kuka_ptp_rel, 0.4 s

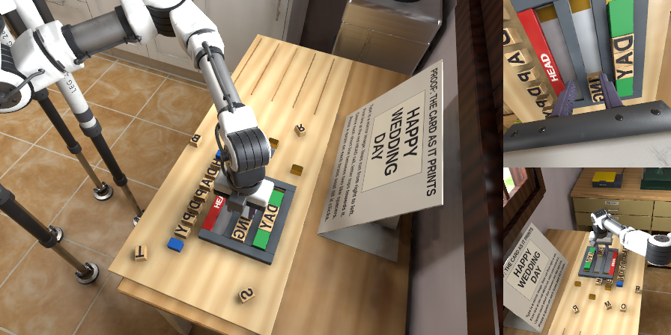R joints -67 103 98 102 -101 -80 -138, 725 151 69, -1 0 -100, 96 28 -1, 40. Torso joints 615. Base. Camera 897 -122 710, -28 49 -82, 81 58 7

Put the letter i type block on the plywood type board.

PTP_REL {A1 1.34, A2 -1.87, A3 1.71, A4 -2.05, A5 1.73, A6 1.02, A7 0.66}
